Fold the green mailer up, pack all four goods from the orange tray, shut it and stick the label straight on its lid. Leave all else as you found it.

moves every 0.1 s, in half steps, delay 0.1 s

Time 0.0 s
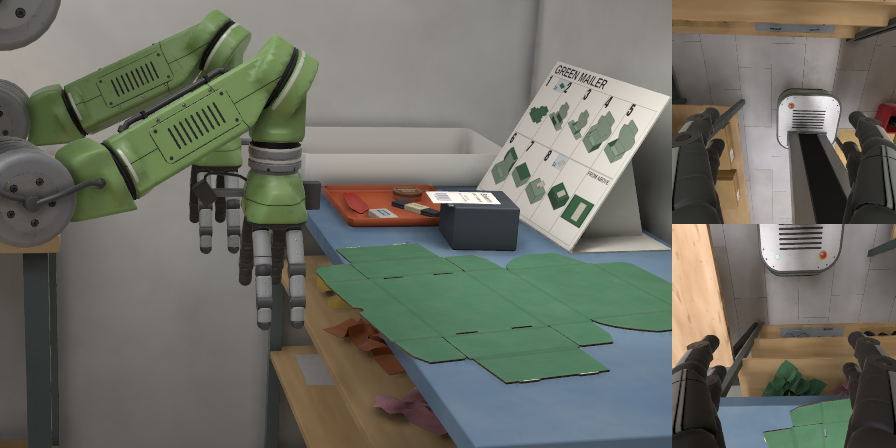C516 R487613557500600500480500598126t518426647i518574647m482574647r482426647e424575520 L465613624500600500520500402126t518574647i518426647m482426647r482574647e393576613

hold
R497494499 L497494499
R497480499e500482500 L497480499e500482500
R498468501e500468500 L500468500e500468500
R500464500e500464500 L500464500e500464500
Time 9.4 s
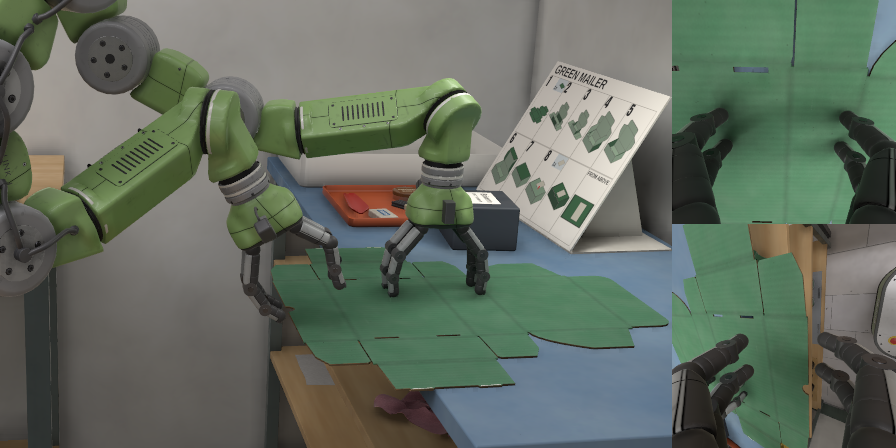C516 R496623591552585510417553483070t519457647i518542647m482542647r482458647e415593529 L544634635500600500598500519113t518564646i518435646m482435646r482565646e468575640

Li500501501m500502501
hold
R502504499 Li500502501r500499501
R504522501 Li500503501m500503501
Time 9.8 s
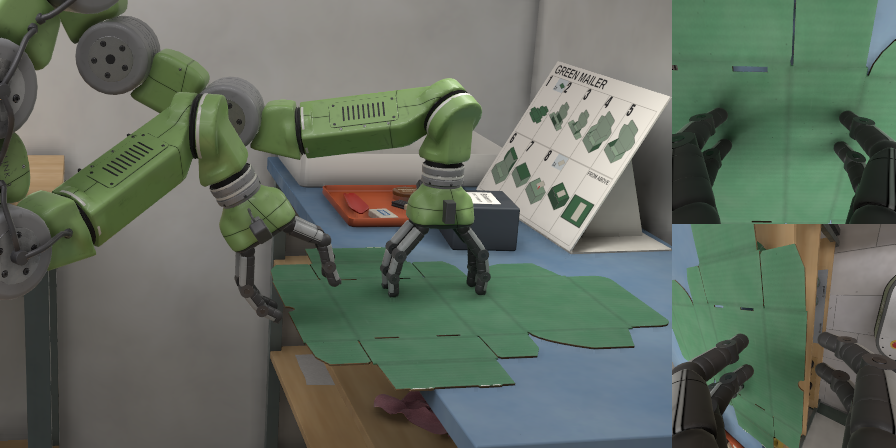C516 R496623591552585511417553483070t519457647i518543647m482543647r482457647e415593529 L544634635500600500598500519113t518564646i518435646m482434646r482565646e468575640

R509542501 Lm500504501r500498501
R511554503
R518552503 Li500503501
R538532507
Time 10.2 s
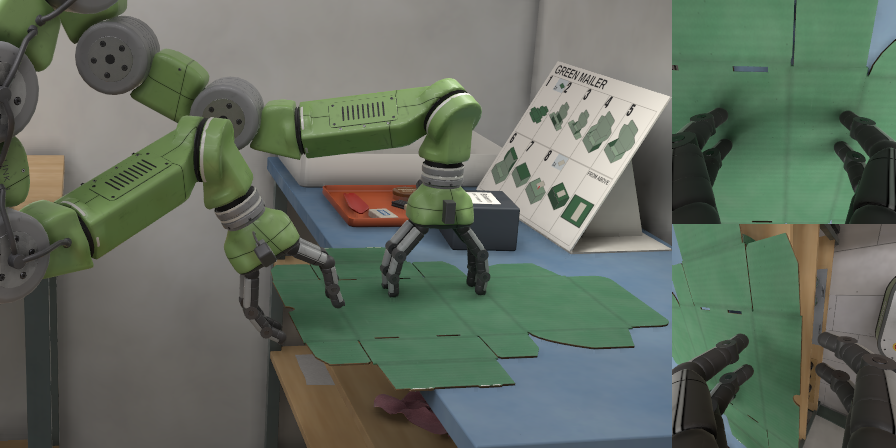C516 R498633592552585510417553483070t519457647i518543647m482543647r482457647e415594530 L544634635500600500598500519113t518564646i518435646m482435646r482565646e468576640

R558506511 Lm500504501
R547478508499500509500 Li500504501
R525454505497500518500e544504547 Lm500505501r500497501
R518444503496500522500e557500554
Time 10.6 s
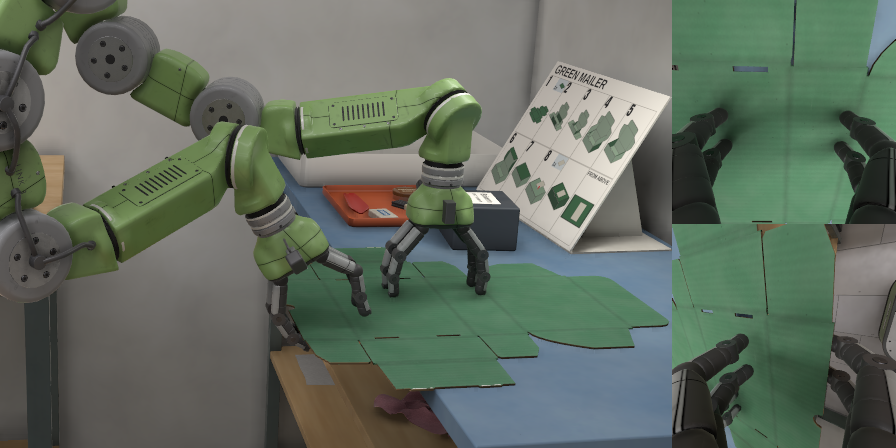C516 R507630593547588510414548483071t519457647i518544647m482544647r482457647e421596539 L544634635500600500598500519113t518564646i518435646m482435646r482565646e468576640

R526444504496500526500 Lm500505501
R538448509494500529500i500498499m500498499 Li500504502m500505502
R547456510494500529500m500497499 Lr500496501
R554466512494500529500i500496499m500496499 Li500505502m500506502
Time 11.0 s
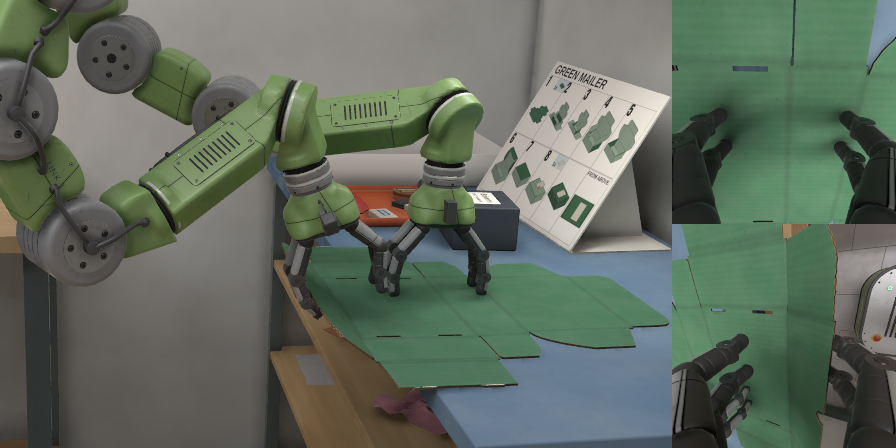C516 R513621594529595507407530481073t519457647i518546647m482546647r482457647e437593551 L544633635499600500598501519113t518564646i518435646m482435646r482565646e469575640

R559476513494500527500m500495500
R561488514494500527500i500494500m500494500
R559498515495500525500m500493500
R559506513496502520500i500493500m500492500 Lr500495502
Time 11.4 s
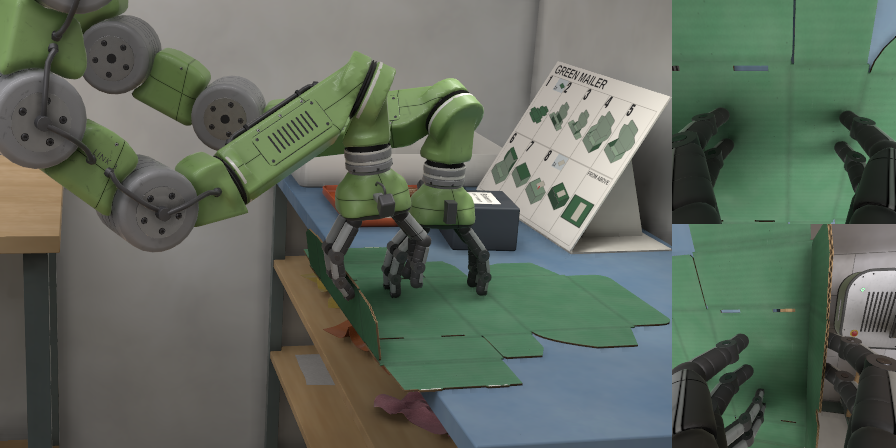C516 R524620597510599502403511479073t519457647i518546646m482546646r482457647e455585560 L544633635499600500598501520112t518564646i518436647m482437647r482565646e468575640

R555516514498502515500i500493500m500492500
R550524512i500493500m500491500 Li500504501r500494502
R545532511i500493500
R537542509
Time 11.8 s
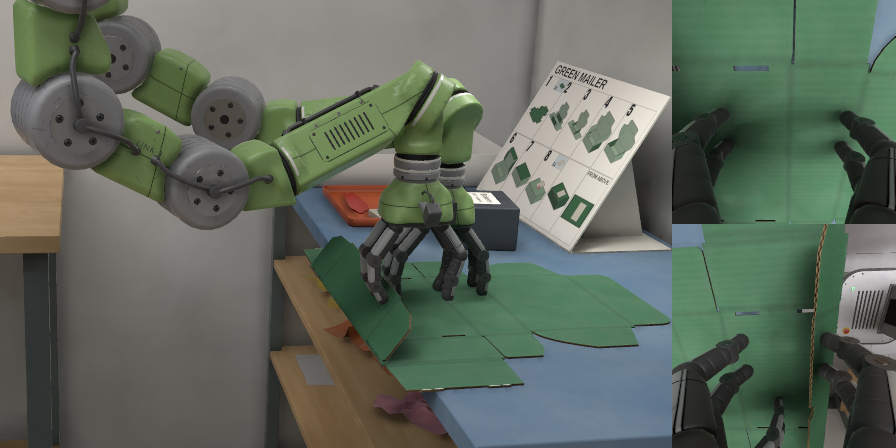C516 R535625599503600501402503480071t519457647i518544646m482545647r482457647e466582565 L544633635500600500598500520111t518564646i518437647m482437647r482565647e468575640

R529546506i500493500m500491500 Lm500503501
R516544503m500488500 Li500502500r500494501
Ri500486501m500484501 Lm500499501
Ri500483501m500481500 Li500498499m500497500r500497500
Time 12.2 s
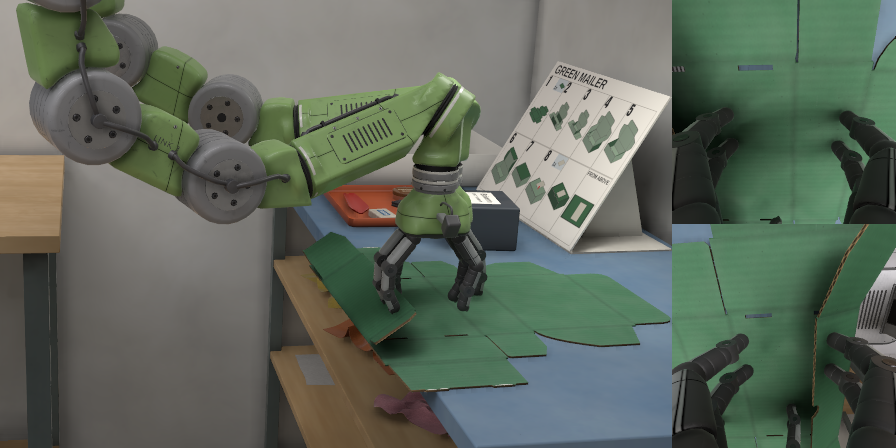C516 R538627600501600501402501479078t519457647i518551645m482552645r482457647e471580566 L544633635500600500598500520108t518564646i518440647m482441648r482562648e468575640

Ri500481502m500479501 Li500497499m500496500r500498500
Ri500480502m500477501 Li500497500m500496500r500499500
Ri500478502m500476501 Li500497500m500495500
Ri500476501m500474500 Lm500494499r500500499
R500530500i500475501m500472500 Lm500493499r500501500
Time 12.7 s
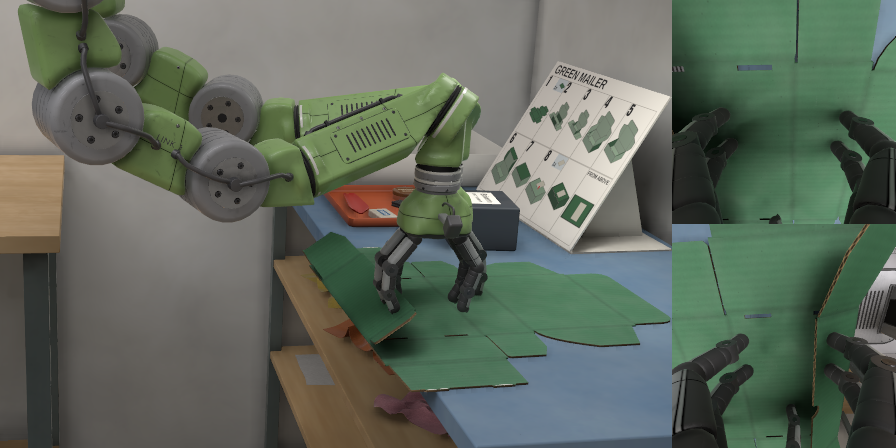C516 R538627600500600501402500479078t519457647i518551645m482551646r482457647e472580567 L544633635500600499598500520112t518564646i518436647m482441648r482561647e469575640

R489512499501502491500i500474501m500471500 Lm500492498
R478490496i500473500m500470499 Lm500491498r500503500
R467474494i500477499m500474498 Lm500492498
R454464493i500487499 Lr500501500
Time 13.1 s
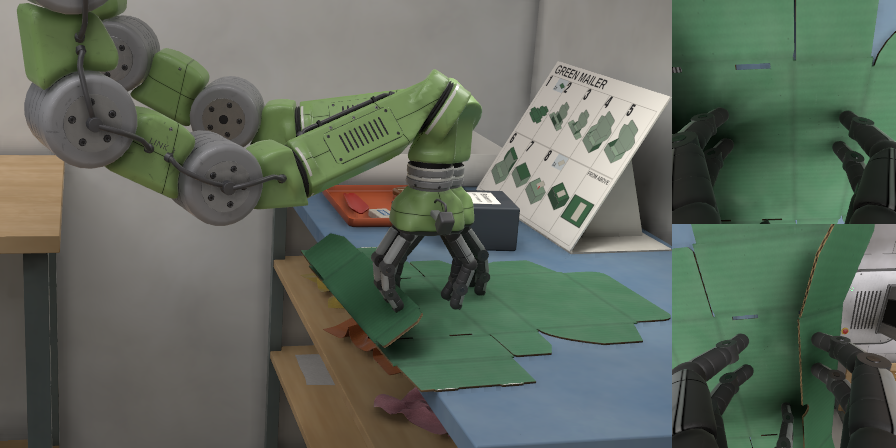C516 R534624599501600501402501480056t519457647i518529647m482530646r482457647e467581565 L545634635500600500598500520114t518564646i518434646m482433646r482563646e468576640

R442468489502500485500i500497500m500492499 Lm500502500
R436474489504500478500i500513501m500499500 Li500503501r500502500
R431486488504500474500i500518501m500505501 Lm500504501
R436490489505500475500i500516500m500509501
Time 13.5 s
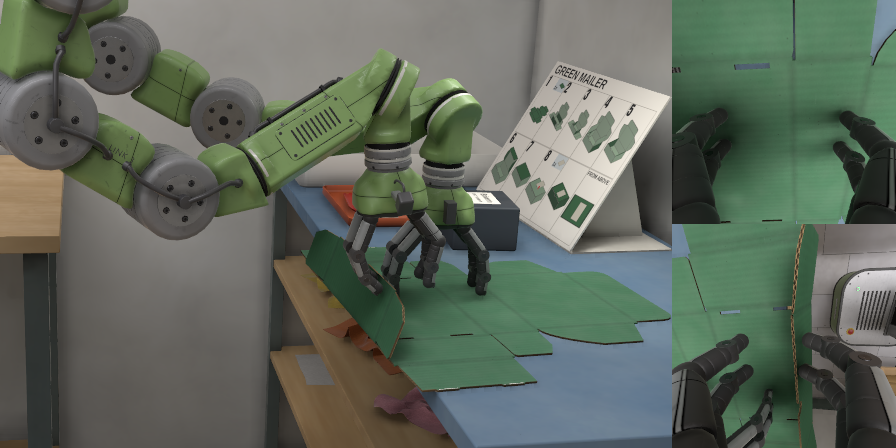C516 R522618597515599504403515480060t519457647i518533647m482525646r482457647e451586559 L544634635500600500598500520113t518564646i518435646m482435646r482564646e468576640

R457464490503500484500m500513501
R482434495i500504499m500514500
R497446499m500512500 Li500502501
R500478500i500501500
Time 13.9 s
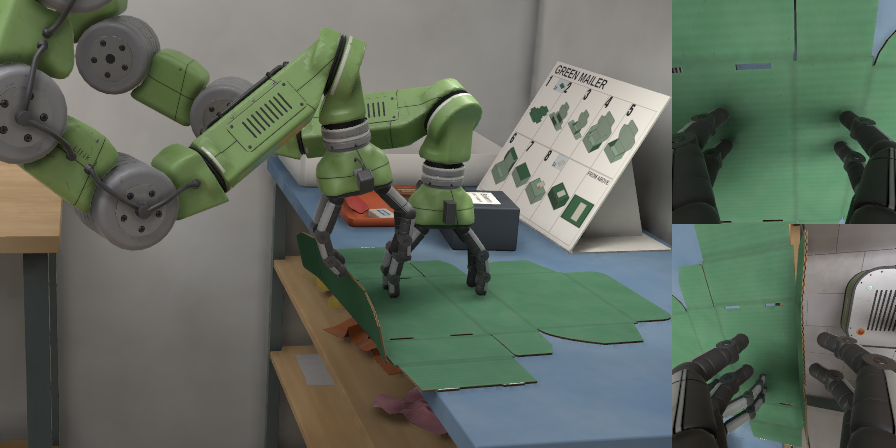C516 R517609595523597505405523480069t519457647i518542646m482539646r482457647e446585556 L544634635500600500598500520112t518564646i518436646m482435646r482565646e468575640

Lm500502501
Lr500500501
R503500497500504500500t500502499i500497500m500497500r500502499 L494514500497500499500t500497500i500504500m500504500r500497500
R527496479504524501500t500508499i500495500m500495500r500505499 L493506492486498496500t500492500i500509500m500510500r500491500
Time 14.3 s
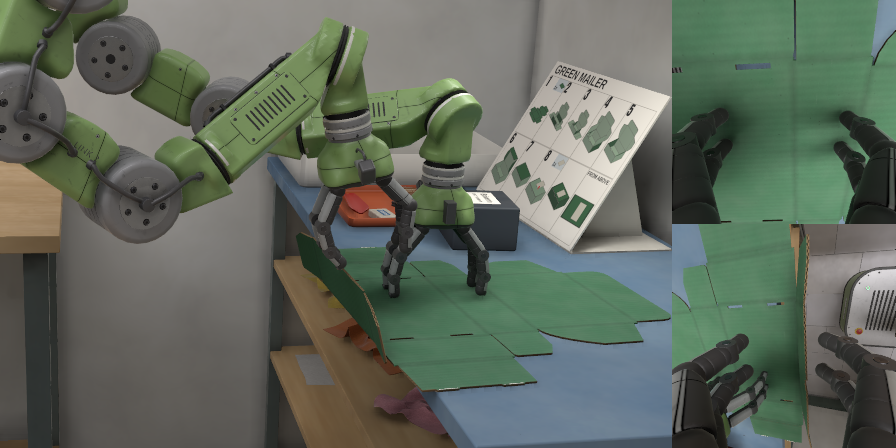C516 R517608595522597505404523481069t519457647i518543647m482542646r482458647e446584557 L544634635500600500598500520112t518564646i518436646m482435646r482565647e468576640

R554490458509546503500t500510500i500495500r500505500 L493494483473494494500t500488500i500513500m500513500r500488500
R569486445514556504500t500505500i500495500m500495500r500505500 L495484477466492492500i500514501m500513500r500487500
R570484442514558504500t500504500i500495500m500495500r500505500 L495476477465492490500t500492500i500514500m500513500r500487500
R569486445514558504500i500495500m500495500r500505500 L489474478468494491500t500496500i500506500m500506500r500489500
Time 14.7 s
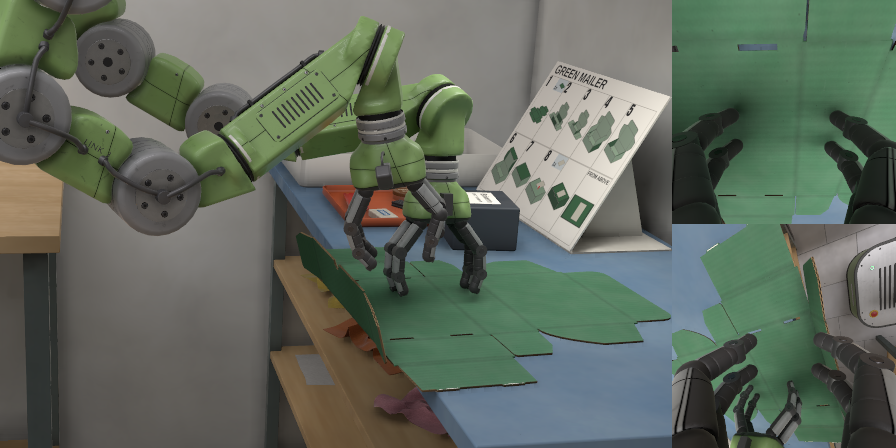C516 R531606585520598505404519518055t519465647i518537647m482536646r482463646e454580556 L544631630505598479597500524086t519552646i518450646m482450646r482550646e464579643

R567490454516558505500t500508499i500490499m500490499r500510499 L476478478473496494500t500496500i500505500m500506500r500495500
R568500468523552507500t500501500i500498500m500498500r500502500 L458486480484496497500t500494500i500505500m500504500r500496500
R569508480532548509500 L440496481493498498500t500502500i500503500m500503500
R570514489537546511500 L431502482t500489500i500523497m500522497r500477497
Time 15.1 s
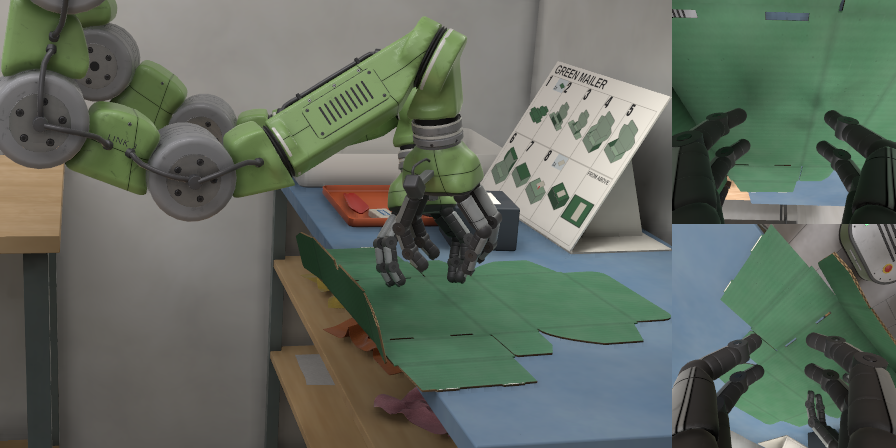C516 R545606578517598514417507555047t519469646i518532646m482531646r482469646e465576554 L537628626510594468596499527075t519547646i518456646m482456646r482544646e455585644

R572516494539544511500 L433506481t500499500i500501500m500501500r500499500
R572516496540544508500 L450514486t500495500
R570516495540544508500 L471520494
R568518496539546511500 L487516498
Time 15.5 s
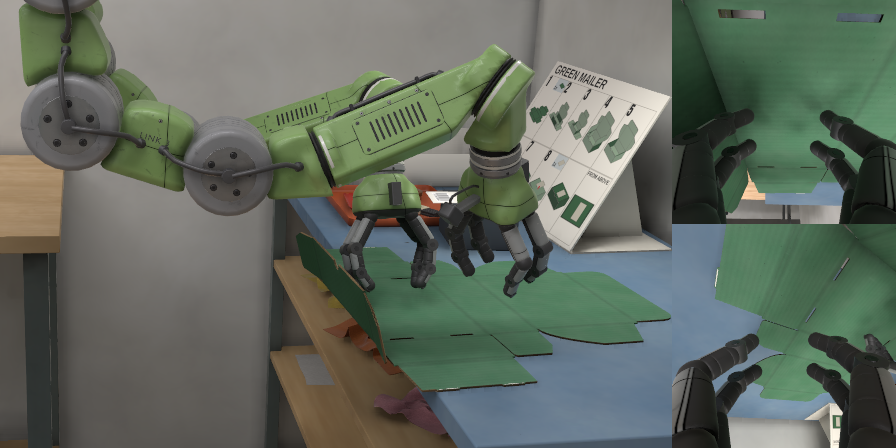C516 R560610578516592536439481577049t519467646i518533647m482533646r482467646e476573550 L526630623510594467596499527069t519543646i518459646m482459646r482541646e445589643

R565524499537544509500
R547546504529532506500
R528562508518520503500
R509546508508510500500
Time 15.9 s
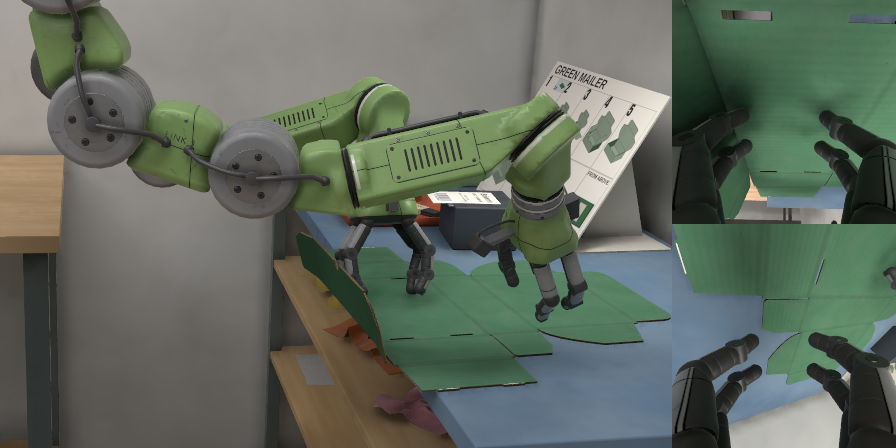C516 R571618578520585549460461583049t519467646i518533647m482533646r482467646e481573547 L526631622509594467596500527070t519543646i518457646m482457646r482542646e445589643

hold
R497502503
hold
hold
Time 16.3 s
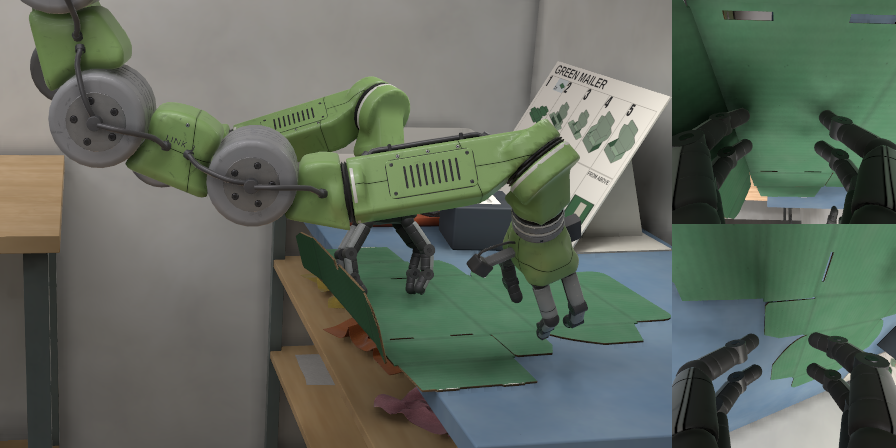C516 R572621579522584550461460583049t519467646i518533647m482533646r482467646e481575547 L526631622509594467596500526070t519543646i518457646m482457646r482542646e445589643

hold
R496500501
R495498504
hold
hold
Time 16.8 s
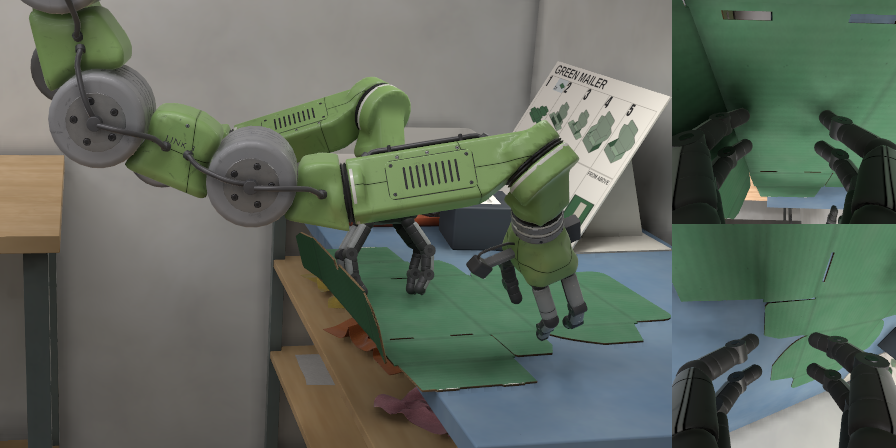C516 R571621579522584550461461583049t519467646i518533647m482533646r482467646e481575547 L526631622509594467596500526070t519543646i518457646m482457646r482542646e445589643

hold
R498504501 L497506499
R498510501 L497512497
R496514501 L495510497502500493500
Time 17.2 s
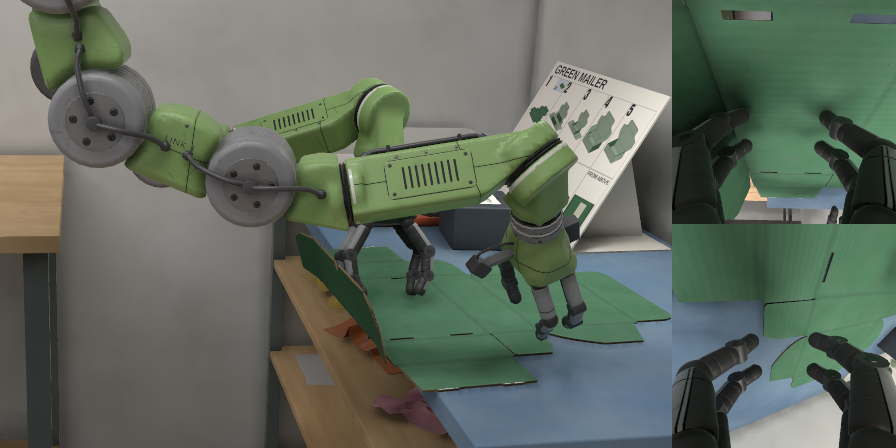C516 R571622579522584550461461583049t519467646i518533647m482533646r482467646e481575547 L526632622509594468596499526070t519543646i518457646m482457646r482542646e445589643

R496514501 L493508498502500487500i500500501
R499514503 L493508498502500480500
R499514503 L493506498502500480500
R499518503 L493508498502500480500i500501502
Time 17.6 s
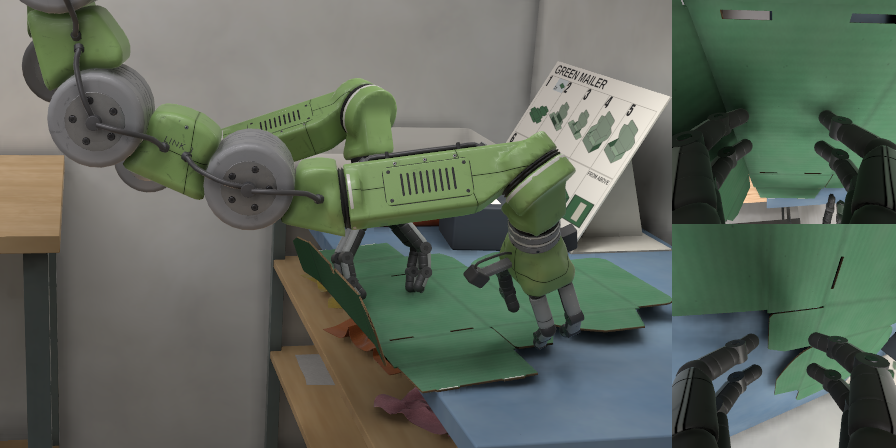C516 R571625580522584550461461583049t519467646i518533647m482533646r482467646e480576547 L526631622520593470596488526070t519543646i518457646m482457646r482542646e439592643

R497520505 L493508498501500483500
R494512521 L495508497501500489500
R489504533 Li500501502
R489498539
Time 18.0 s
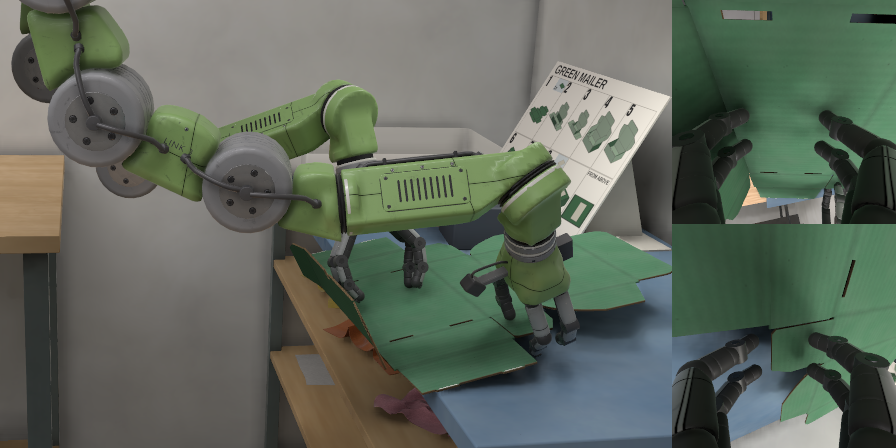C516 R570628583522584550461461583049t519467646i518533647m482533646r482467646e479577549 L525631622526592471595481526070t518543646i518457646m482457646r482542646e435594643

R489496539
R492496528 L499512498497500505500t500501501
R494494514 L502514499497500511500
R499490509494502502500 L504518499497500516500
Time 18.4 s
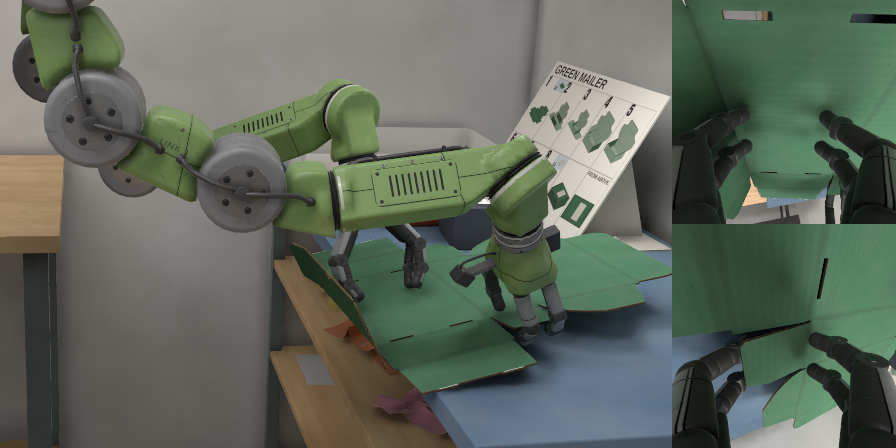C516 R568627589522584550461461583050t519467647i518533647m482533646r482467646e478578551 L525631622522593471595485526070t518543647i518457647m482457646r482542646e437593643

R499486509489504504500 L504520499495500516500
R495482512484506503500 L504522499493500519500
R489482512482506503500 L502524499495500516500
R485484511482506503500r500501500e493498519 L499524498497500511500i500501501
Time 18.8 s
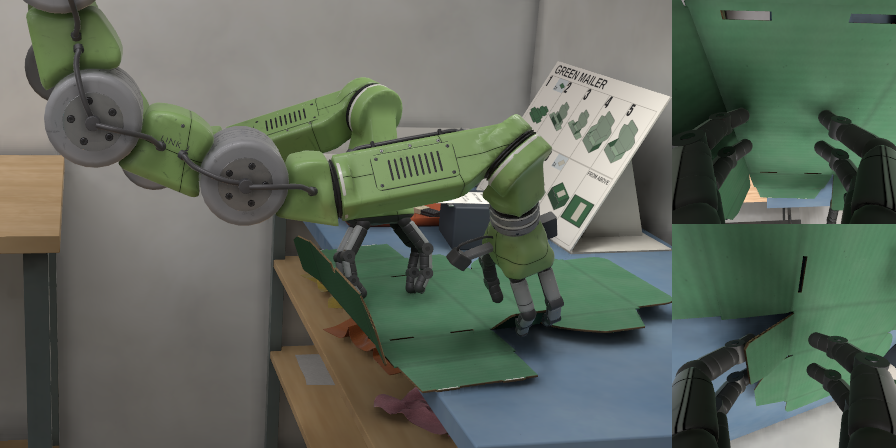C516 R567624591522589540465469588050t519467647i518533647m482533646r482466647e478576554 L526631622511594468596498526070t518542647i518456647m482457646r482542646e445590643

R481484512480506504500r500502500e494498521
R478486515480504504500e496496522 L495522497498500501500t500502500
R480488517481504506500 Li500502501
R483494512480504508500r500503500
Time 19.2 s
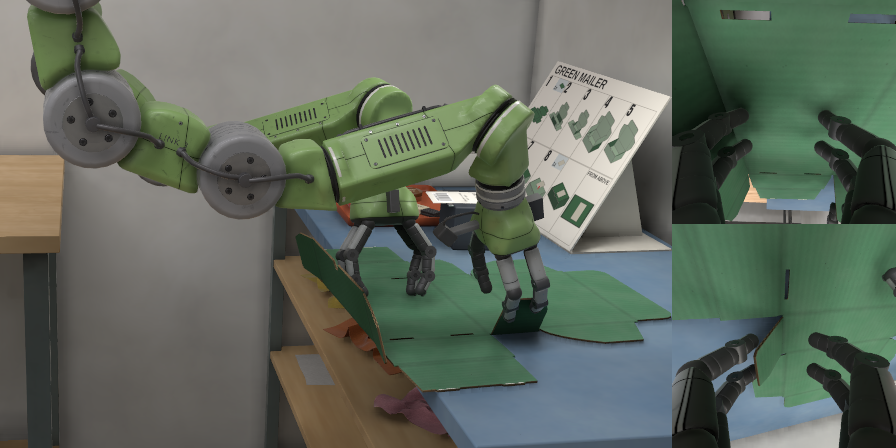C516 R563621593520594527469480593050t519467647i518533647m482533646r482466647e476575558 L526632622509594468596500527070t518542647i518456646m482457646r482542646e446589643

R488496508479502513500 Lt500502500
R489498504478502515500
R490500503478502515500
R489500504478504515500
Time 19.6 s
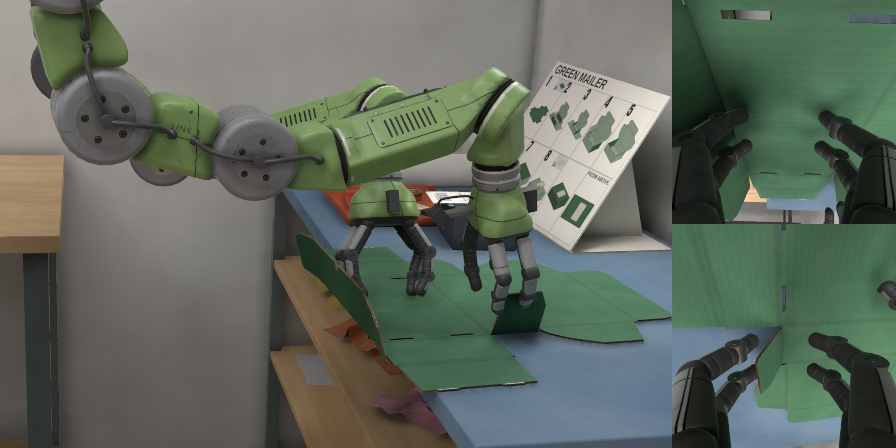C516 R560621594512599512472492596050t519467646i518533647m482533646r482467647e480570563 L526632622509594468596500527070t518542646i518456646m482457646r482542646e446589643

R489500504479504515500
R492498502486502509500 Li500502502
Rr500502499 Lt500503500
Li500503502
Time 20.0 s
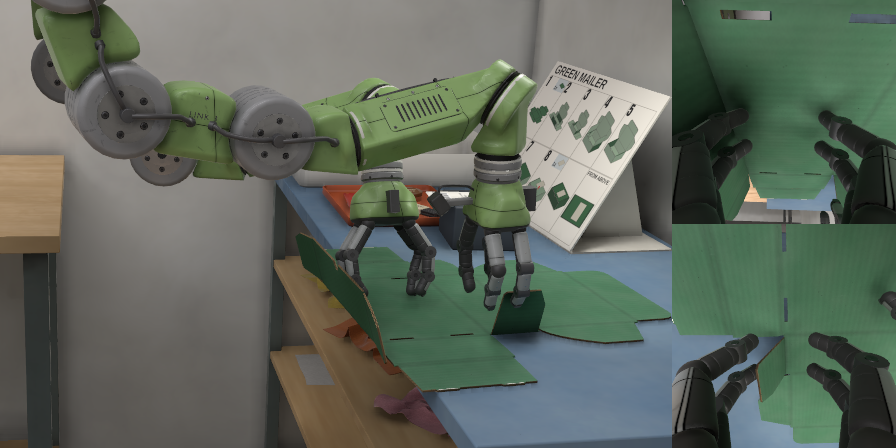C516 R558621594505600501474500597050t519467646i518533647m482533646r482467647e483567566 L526632622509594468596500527070t518542646i518456646m482457646r482542646e446589643

Lt500503501
hold
hold
R502502499
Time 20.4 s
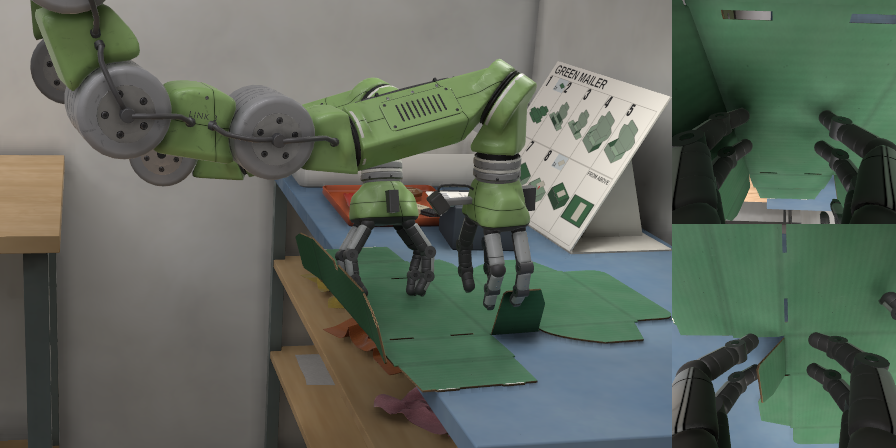C516 R558621594505600501474500597050t519467647i518533647m482533646r482468646e483567566 L526632622509594468596500527070t518543647i518457646m482457646r482542646e446589643

R504502499r500501500
hold
hold
hold
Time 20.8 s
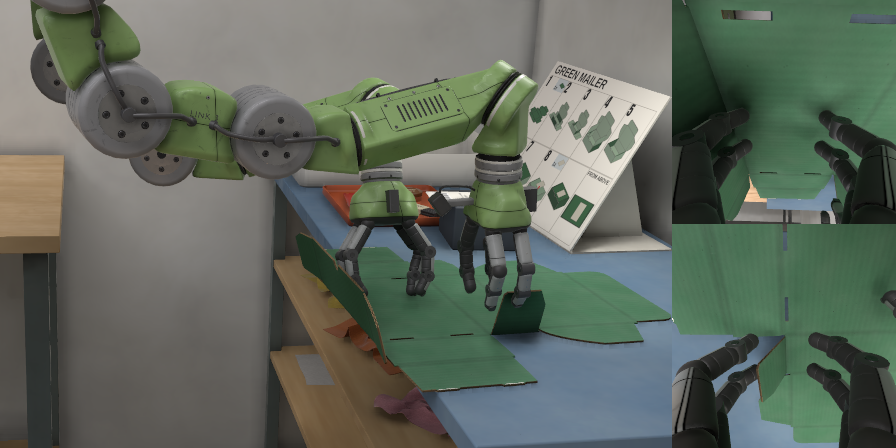C516 R559621594505600501474500597050t519467647i518533647m482533646r482467646e484567566 L526632622509594468596500527070t518543647i518457646m482457646r482542646e446589643

Rt500505500i500495500m500495500r500500501
hold
Rt500505500i500495500 Lt500503500
Rt500505500i500495500m500495500r500501499 Li500503502
Rt500505500i500495500m500495500r500501499
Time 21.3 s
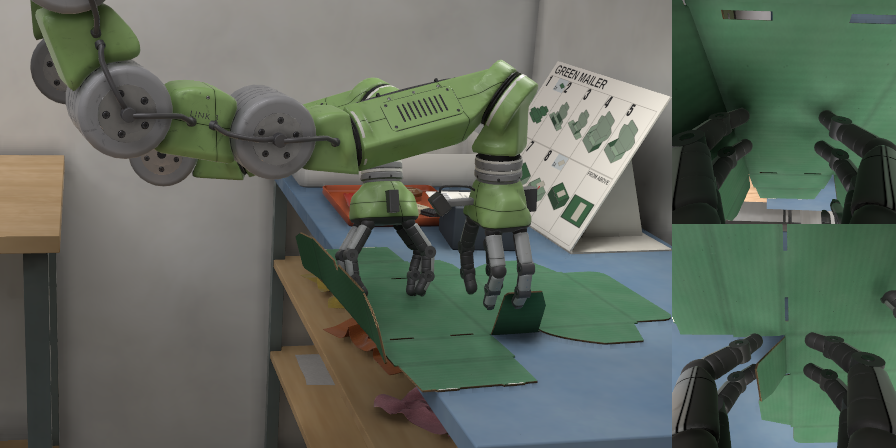C516 R559621594505600501474500597040t519472647i518528647m482528646r482466647e484567566 L526632622509594468596500527070t518543647i518457646m482457646r482542646e446589643

Rt500505500i500495500m500495500
Rt500505500i500495500m500495500
Rt500505500i500495500m500495500
Rt500505500i500495500m500495500
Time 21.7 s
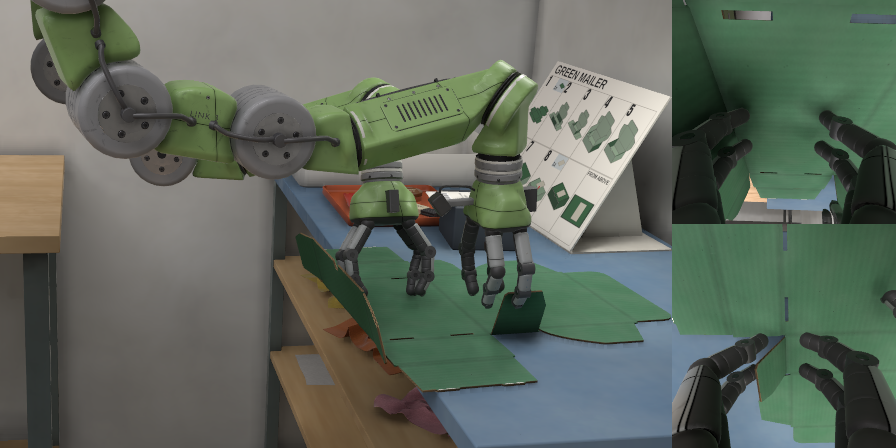C516 R559621594505600501474500597028t519478646i518523647m482523646r482466647e484567566 L526632622508594468596500527070t518543647i518457647m482457646r482542646e446589643

Rt500505500i500495500m500495500
Rt500505500i500495500m500495500
Rt500505500i500495500m500495500
Rt500505500i500495500m500495500
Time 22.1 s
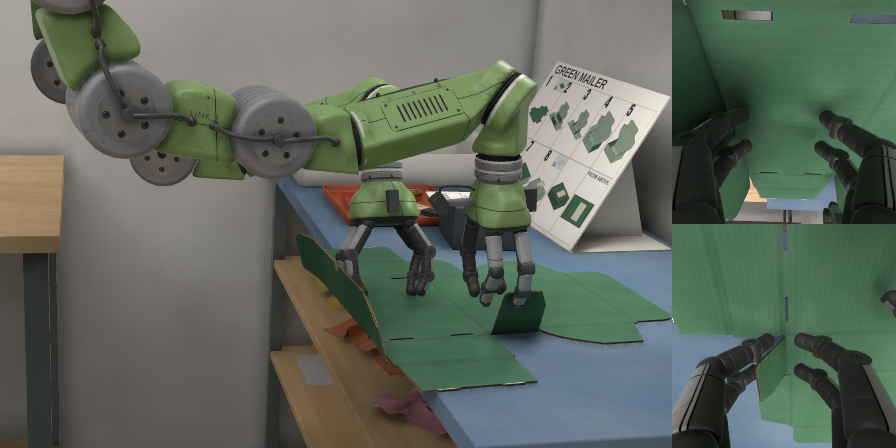C516 R559621594505600502474500597016t519485646i518517647m482517646r482466647e484567566 L526632622508594468596500527070t518543647i518457647m482457646r482542646e446589643

Rt500505500i500495500m500495500
Rt500505500i500495500m500495500
Rt500505500i500495500m500495500
Rt500505500i500495500m500495500
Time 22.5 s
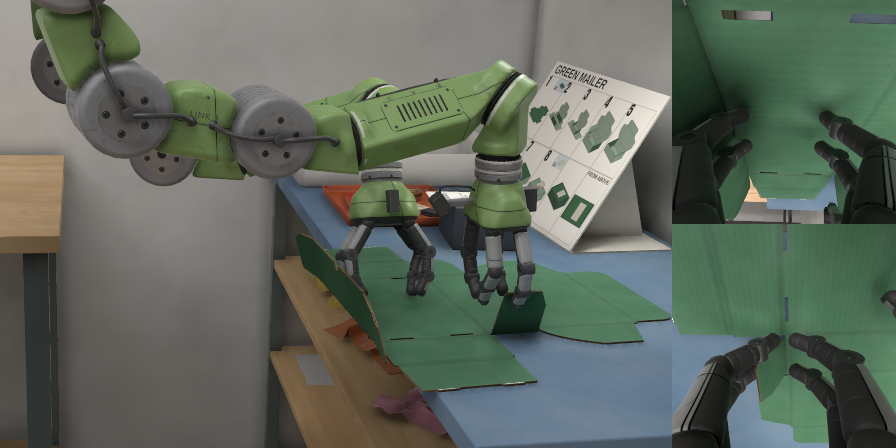C516 R559621594505600501474500597005t519491646i518511647m482511647r482466647e484567566 L526632622508594468596500527070t518543647i518457647m482457646r482542646e446589643

Rt500505500i500495500m500495500
Rt500503500i500495500m500495500
Rt500503498i500494497m500495497r500507499 Lt501502500
Rt500513493i500480489m500482490r500522495 Li500502502
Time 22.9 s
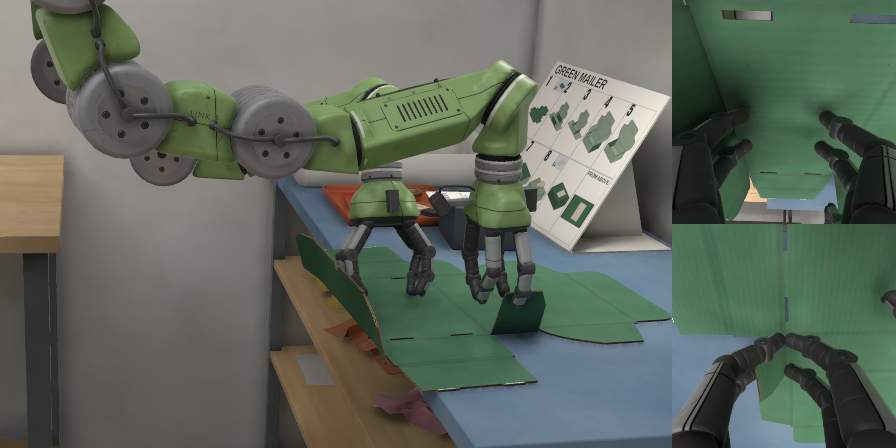C516 R559621594505600502474500597000t519494647i518508647m482506647r482466647e484567566 L526632622508594468596500527070t518543647i518457647m482457646r482542646e446589643

Rt500523485i500467477m500469478r500538486
Rt500529479i500460468m500466472r500543479
Rm500475478r500533482
Rt499530479i500458467m500473478r500535481
